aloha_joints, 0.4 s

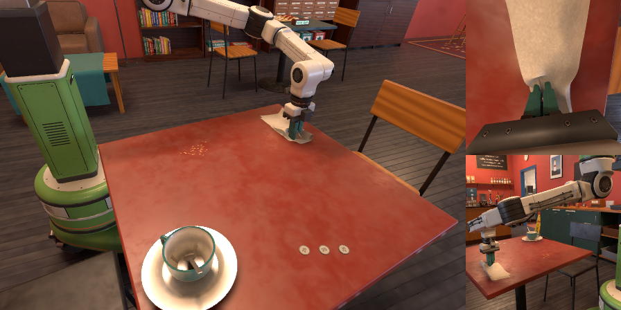R joints 8 77 101 71 -81 -75 1, 706 -402 754, 0 0 -100, 99 14 0, 9. Torso joints 360. Camera 197 -1071 1249, 31 75 -59, 93 -36 3
[0.134, 1.340, 1.770, 1.231, -1.410, -1.306, 0.015, 0.09, 0.360]

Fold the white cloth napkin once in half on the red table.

[0.134, 1.335, 1.773, 1.240, -1.404, -1.303, 0.004, 0.07, 0.360]
